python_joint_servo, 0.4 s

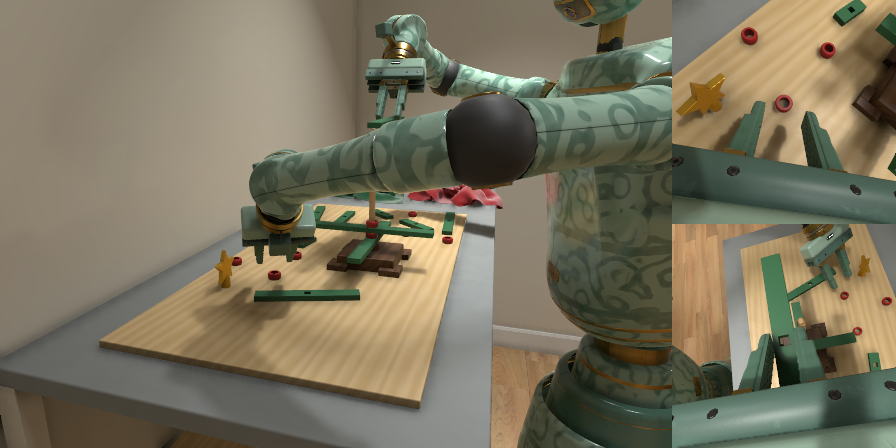R joints 119 45 -81 113 -85 72 -28, 473 -49 299, 13 66 -74, 98 -20 0, 23. L joints 102 35 -105 73 -66 50 -65, 660 115 69, 23 -64 -74, -95 -32 -2, 40. Torso joints 227. Base. Camera 467 888 341, 11 -96 -26, -99 -11 0
right.servo_j([2.077, 0.784, -1.417, 1.977, -1.492, 1.260, -0.488])
right.gripper.move(0.023)
left.servo_j([1.782, 0.602, -1.824, 1.266, -1.159, 0.864, -1.133])
left.gripper.move(0.040)
torso.move(0.227)
base.move(0.000, 0.000, 0.000)

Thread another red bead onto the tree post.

right.servo_j([2.061, 0.706, -1.431, 1.879, -1.500, 1.258, -0.515])
right.gripper.move(0.000)
left.servo_j([1.727, 0.516, -1.815, 1.184, -1.159, 0.828, -1.129])
